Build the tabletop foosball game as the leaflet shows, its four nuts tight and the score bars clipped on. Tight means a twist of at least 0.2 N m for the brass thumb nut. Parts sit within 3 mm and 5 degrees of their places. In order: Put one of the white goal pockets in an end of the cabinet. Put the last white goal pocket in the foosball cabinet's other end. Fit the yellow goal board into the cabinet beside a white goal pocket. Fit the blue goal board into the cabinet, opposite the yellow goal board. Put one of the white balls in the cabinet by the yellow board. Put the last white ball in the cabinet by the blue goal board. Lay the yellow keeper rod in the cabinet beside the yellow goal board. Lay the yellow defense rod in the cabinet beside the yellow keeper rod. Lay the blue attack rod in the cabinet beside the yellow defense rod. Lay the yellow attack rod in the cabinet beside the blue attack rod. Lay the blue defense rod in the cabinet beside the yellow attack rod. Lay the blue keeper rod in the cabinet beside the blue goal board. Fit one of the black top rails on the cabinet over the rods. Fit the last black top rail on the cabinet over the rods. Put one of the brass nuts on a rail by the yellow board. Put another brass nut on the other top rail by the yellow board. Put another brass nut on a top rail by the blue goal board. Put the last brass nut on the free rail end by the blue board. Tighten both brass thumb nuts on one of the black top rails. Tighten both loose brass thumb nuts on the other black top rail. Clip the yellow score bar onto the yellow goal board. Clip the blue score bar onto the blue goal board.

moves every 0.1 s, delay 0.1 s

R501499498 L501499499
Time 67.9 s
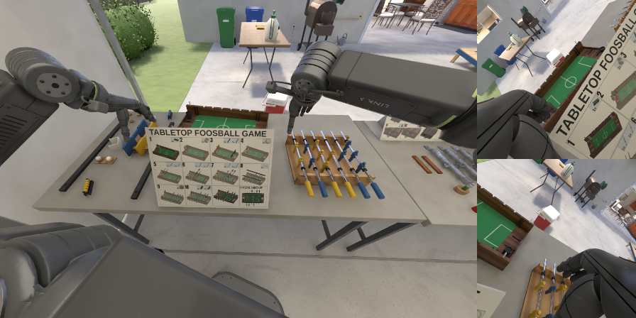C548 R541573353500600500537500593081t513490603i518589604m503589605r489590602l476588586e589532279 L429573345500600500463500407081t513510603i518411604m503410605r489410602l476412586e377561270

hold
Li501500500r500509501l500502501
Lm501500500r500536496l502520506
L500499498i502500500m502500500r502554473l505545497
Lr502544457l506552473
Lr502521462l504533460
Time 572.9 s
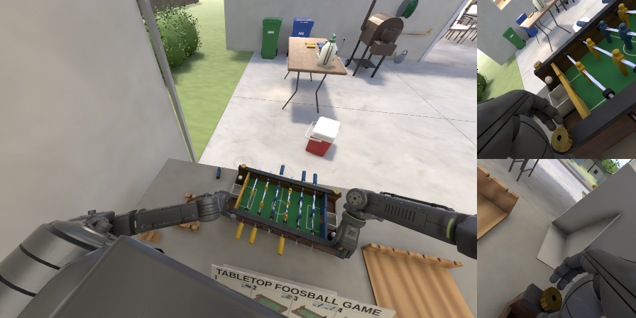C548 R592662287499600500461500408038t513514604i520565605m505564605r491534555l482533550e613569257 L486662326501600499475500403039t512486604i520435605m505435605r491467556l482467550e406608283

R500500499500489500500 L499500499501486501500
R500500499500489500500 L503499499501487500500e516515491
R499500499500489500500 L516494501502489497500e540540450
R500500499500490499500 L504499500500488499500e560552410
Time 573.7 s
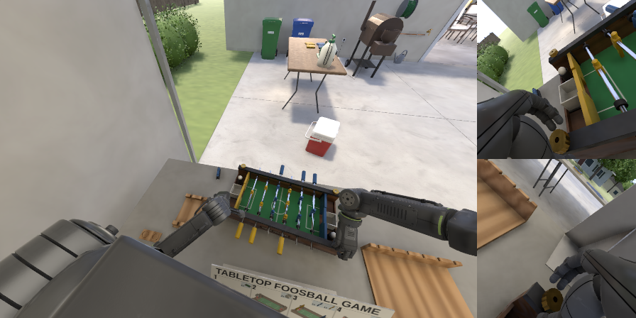C548 R592662287500600500479500402038t513514604i520565605m505564605r491534555l482533550e610569260 L486662326501600499499499400039t512486604i520435605m505435605r491467556l482467550e424625258

hold
R498499500500501500500t500501500 L499500500500501501500t500499500m500501500
R498499499500503500500t500505500i500496500m500496500 L499500499500502501500t500495500i500504500m500505500
R498499499501504500500 L499499499501503500500
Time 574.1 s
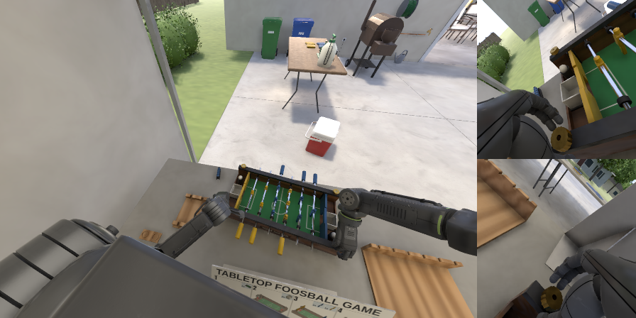C548 R592662287499600500479499402038t513514605i520565605m505564605r491534555l482533550e611569260 L486662326500600500499500400038t512486604i520435605m505436605r491467556l482467550e426626256

R498500499500505500500t500505500i500495500m500496500 L499500499501504500500t500495500i500504500m500505500
R499500499500504500500t500504500i500496500m500496500 L500499499500505500500t500496500i500504500m500505500
R499499499500505500500t500504500i500496500m500496500 L500499499500505500500t500496500i500504500m500505500
R499499499500506500500t500504500i500496500m500496500 L500499499500506500500t500496500i500504500m500505500
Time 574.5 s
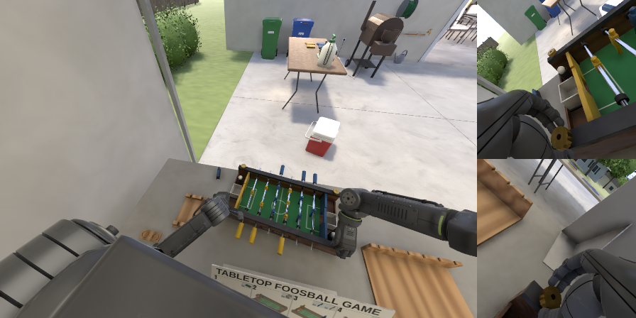C548 R591662287499600500474500403027t513520605i520559605m505559605r491534555l482533550e611569259 L486662326500600500495500400026t512480604i520441605m505442605r491467556l482467550e424625256

R499500499500509500500t500499500i500496500m500496500 L499499499500510500500t500496500i500504500m500505500
R499500498500520500500i500496500m500496500e505501492 L499500499500527500500t500501500i500504500m500503500
R499500498500533500500i500496500m500496500 L499500500500546500500i500504500m500500499
R499499499500543500500i500496500m500496500 L500500499500560499500t500496499i500501500m500503499
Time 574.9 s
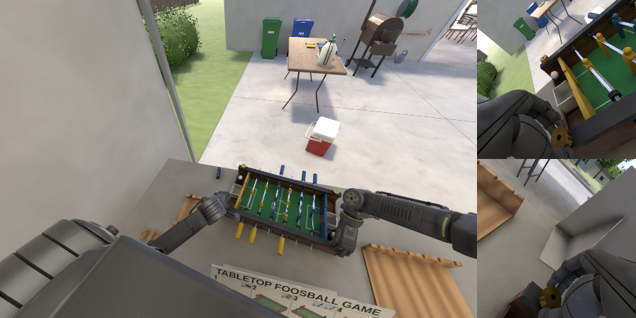C548 R591662287499600500461500408023t512519605i520554605m505554605r491534555l482533550e612570258 L486662326499600500477500403021t513479605i520444605m505446606r491467556l482467550e420624258

R500499499500547500500i500495500m500496500e514501476 L500500499499566499500t501490498i499503499m500505498r500499498l500500499
R501499500501549500500i499500500m500496500 L499499498499568499500t501484496i499506498m500508497r500500497l501500498
R501499500501549500500t501506499i499499499m500499499 L497499499499568499500t502485496m500508497
R501500500501549500500t501512497i499496498m500497498r500500499l500500499 L497499499499568499500m500509497r500500498l501500498
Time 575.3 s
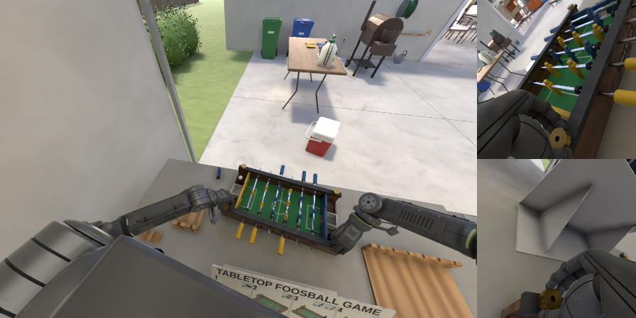C548 R591662287500600500420500440021t512518605i520552606m505551605r491534555l482533550e616570251 L487663326499600500418499443019t511477604i519446605m505446605r492466553l482467549e404609276

R501499499500549501500t502516496i499493498m500495497r500500497l500500498e515496465 L497499500499567499500r500500498l500500498
R500499498501549501500t502516496i499492498m500494497l501500498 L498499500499567499500r500500498
R500499497501549501500t503515497l501500498 L499499499499568498500i499506498r500500498l500500498
R500499497501549500500i499492497m499493497r500500498l501501498 L499499499499570498500
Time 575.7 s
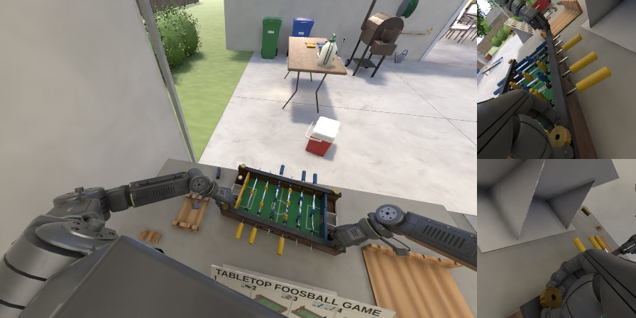C548 R591662288500600500400500490017t510522604i520552605m506551605r491534553l482533548e620569240 L485662326498600500401498515018t513476604i520445605m505446605r492466551l482467546e402597294

R500499497500549500500t505514496r500500498e509493468 L499499498499570498500i499507498r500500498l500499498e543499539
R499499497500549500500t506514496r500500498l500500498 L500499498499570499500e546487546
R499499497500546501500e505493475 L499499499499566500500e546477548
R498499497501534501500t507514497r500500498l500500498 L499498499500547501500t501486496r500499498l500499499
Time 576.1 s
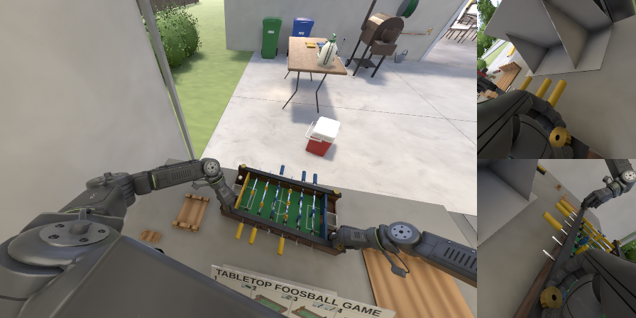C548 R591663287501600500410501544017t509522604i520552605m505551605r492534551l482534546e624567229 L486663325501600500440500580018t513477604i520446605m505446605r492467549l482466544e414597305

L498498499500526501500
hold
Ri498491498r500501498l500501499 Lt499490498i499503500m500506498r500499499l500499499
Lt500489497i499504499m500507497
